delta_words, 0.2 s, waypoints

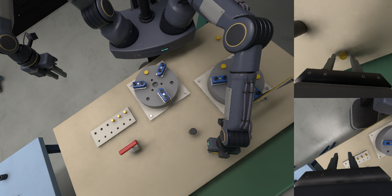R -483 471 274, 1 100 0, 99 -1 13, 32. L 190 739 -49, -4 96 -28, 99 0 -12, 48. Base. Camera 763, -18 94 29, 98 19 0

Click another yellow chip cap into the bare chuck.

R right 0 cw 1 L right 0 tipaway 1 close 40 B500500500
